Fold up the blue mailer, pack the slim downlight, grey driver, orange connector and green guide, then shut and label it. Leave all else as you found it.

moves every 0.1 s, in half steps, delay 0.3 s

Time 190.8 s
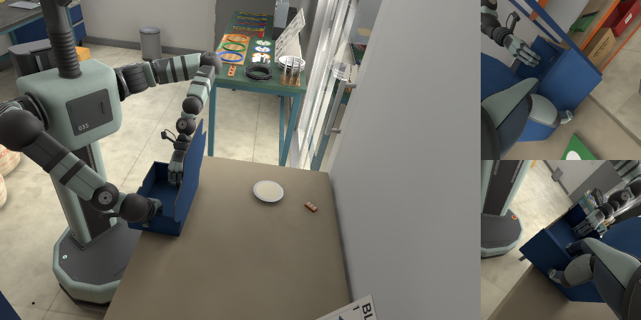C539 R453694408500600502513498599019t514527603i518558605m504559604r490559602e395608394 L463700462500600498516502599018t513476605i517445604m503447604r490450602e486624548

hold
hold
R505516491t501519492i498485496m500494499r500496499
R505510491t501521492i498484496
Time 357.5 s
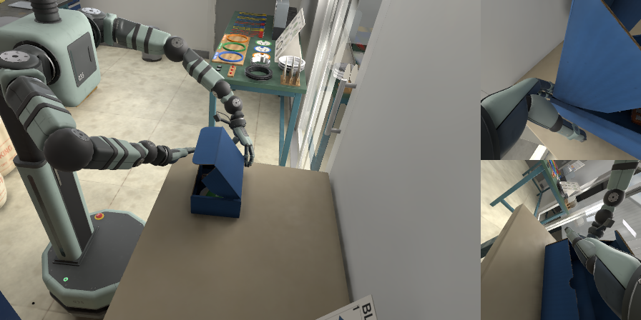C539 R471686463533594509549475583026t547587563i522621581m503630584r485622581e424608382 L517687483474590464420501560081t512510603i518412605m503410606r490410602e453611544

R490456501508498518500
R492456502508498518500
R495456502508498518500
R502454501508496518500
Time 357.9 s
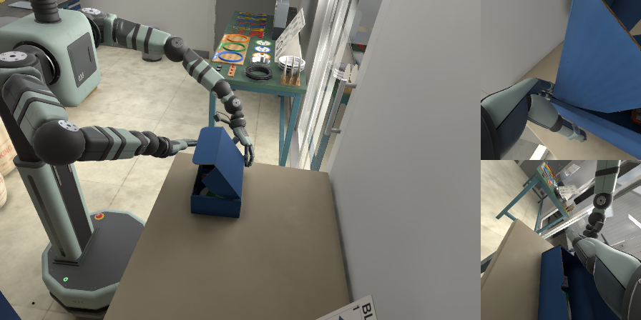C539 R468677464521597515551476583026t547587563i522621581m503630584r485622582e422602379 L517687483474590464420501560081t512510603i518411604m503410606r490410602e453611544

R506456501508496518500
R509456500506498517500
R511456501506498517500
R510456503509496517500
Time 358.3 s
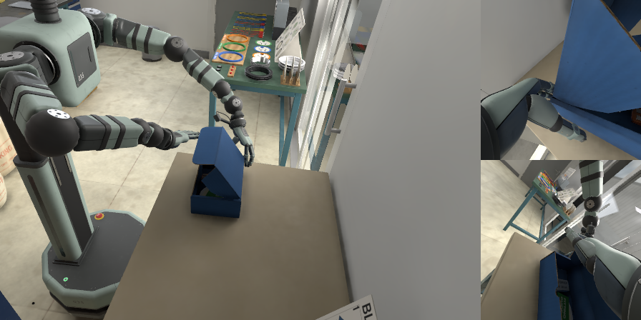C539 R468668464508597521552478582026t547587563i522621581m503630584r485622582e421595378 L517687483474590464420501560081t512510603i518411604m503410606r490410602e453611544

R508456502507496516500
R506456501505498512500
R504460500503500506500
R502474501502500504500r500498502
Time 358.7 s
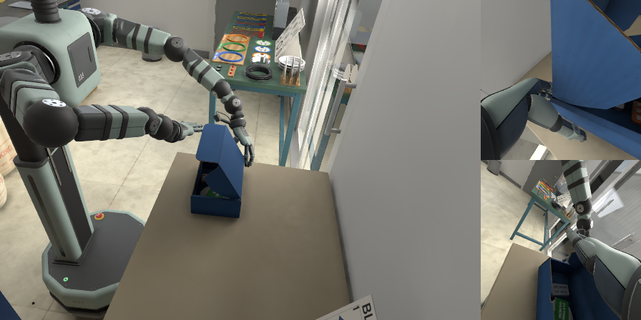C539 R470659464495596527553480582026t547587563i522621581m503630584r485622582e421590378 L517687483474590464420501560081t512510603i518412604m503410606r490410602e453611544

R499488502
Rr500501499
hold
R497500501
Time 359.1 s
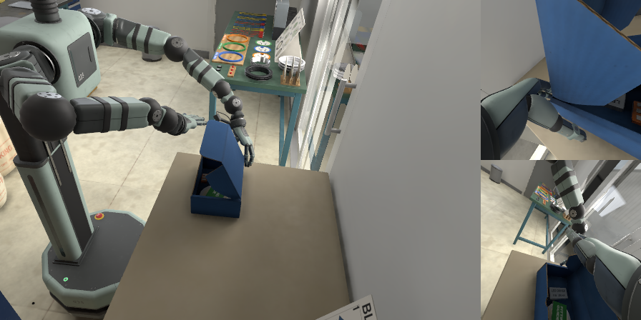C539 R471652464490595529554481582026t547587563i522621581m503630584r485620584e421587379 L517687483474590464420501560081t512510603i518412604m503410606r490410602e453611544

hold
hold
R497500501
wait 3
R497484501504502514500e503502502
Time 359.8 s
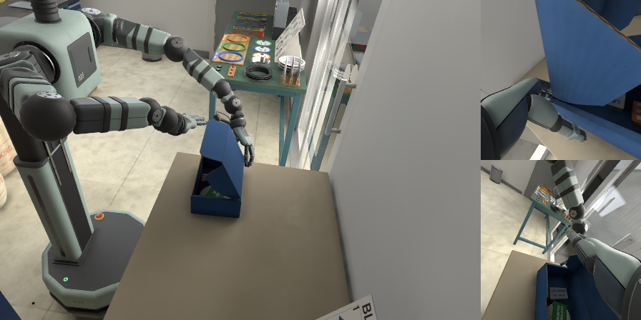C539 R471653464490595529554481582026t547587563i522621581m503630584r485622582e421587379 L517687483474590464420501560081t512510603i518412604m503410606r490410602e453611544

R499472502508506527500e508500507
R513474501506506526500r500498502
R527484501503502515500
R534494501r499499501
R530502501r498501498
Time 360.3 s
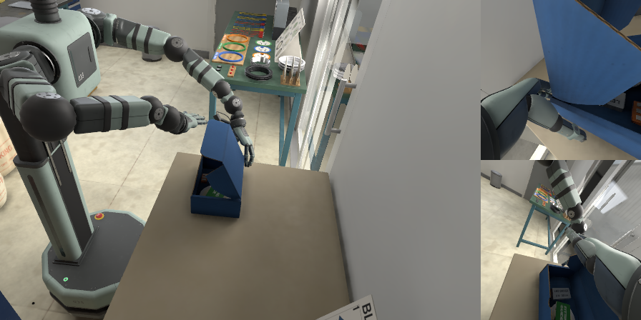C539 R470650464482593532557483580026t547587563i522621581m503630584r485622582e421587379 L517687483474590464420501560081t512510603i518412604m503410606r490410602e453611544

R516514500
R500522500498500495500r499502497
R487534499495496484500r499502497
R477542496494494474500
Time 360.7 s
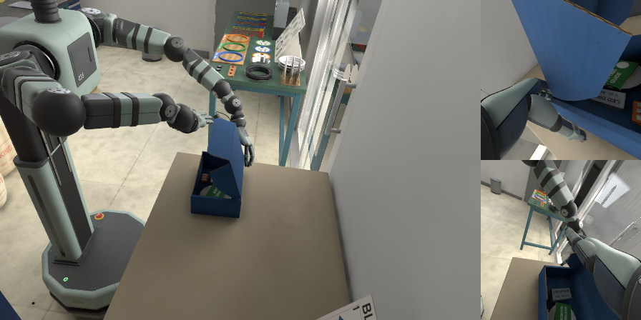C539 R476648464476591533559486580026t547587563i522621581m503630584r486620584e425586382 L517687483474590464420501560081t512510603i518412604m503410606r490410602e453611544

R472548496493492468500
R474548497494490467500r500500501
R478550499493490468500
R481550496493492468500
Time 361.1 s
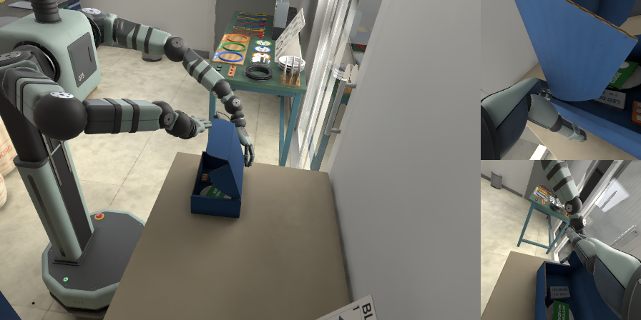C539 R475655463485594530555483582026t547587563i522621581m503630584r485622581e424588381 L517687483474590464420501560081t512510603i518412604m503410606r490410602e453611544

R485552498494492467500e490538490 Le499504493
R488552498494494467500
R492548498494494467500
R498542496493494468500
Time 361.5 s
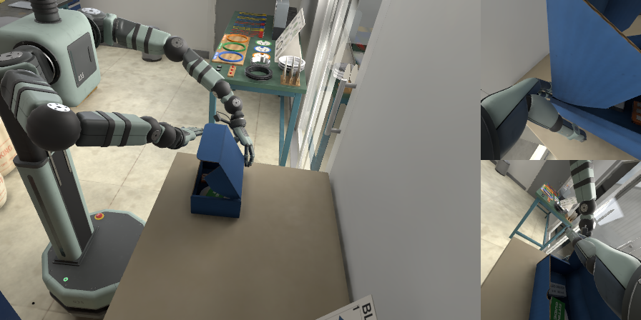C539 R472667462508597524543475587026t547587563i522621581m503630584r485622582e421595378 L517687483474590464420501560081t512510603i518412604m503410606r490410602e453611544

R502532497491494472500
R506522497491494476500
R510516499490496478500
R513514498490496478500
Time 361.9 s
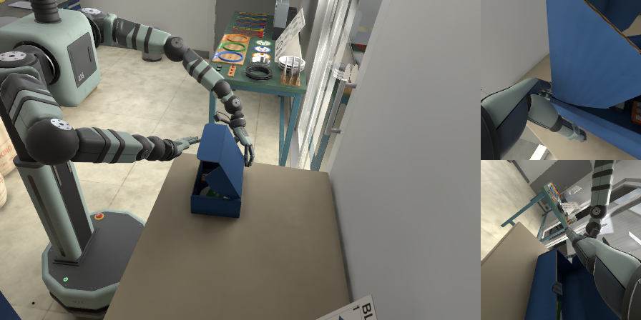C539 R471677461529593520533470590026t547587563i522621581m503630584r485622582e420602377 L517687483474590464420501560081t512510603i518412604m503410606r490410602e453610544

R511514497490496478500
R512514495491496479500
R511510497492496482500
R511508497491496483500
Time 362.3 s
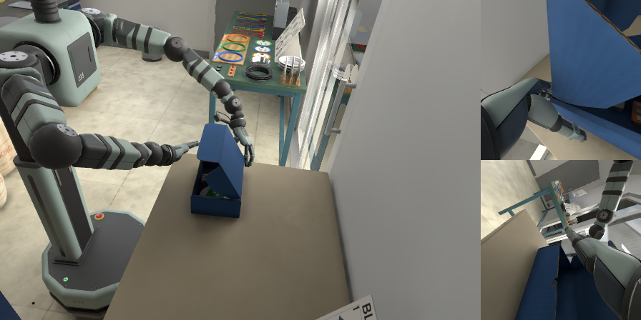C539 R474681460543589515525473593026t547587563i522621581m503630584r485622582e421605378 L517687483474590464420501560081t512510603i518412604m503410606r490410602e453610544

R513504498491498483500
R513504498491498483500
R513506498493496484500
R513506498493496484500
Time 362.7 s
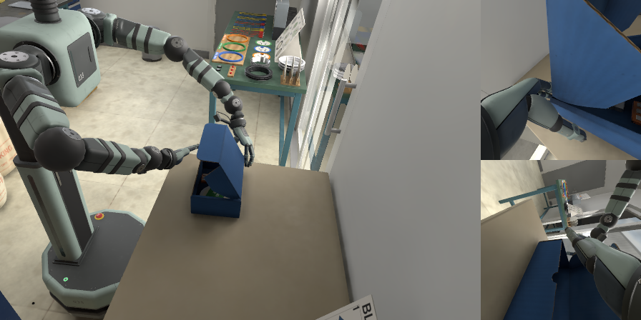C539 R478683459554583511519476595026t547587563i522621581m503630584r485622582e421607379 L517687483474590464420501560081t512510603i518412604m503410606r490410602e453610544

R513504498495498485500e502518505
R513502498495498488500
R511502497495498488500
R513500498495498488500
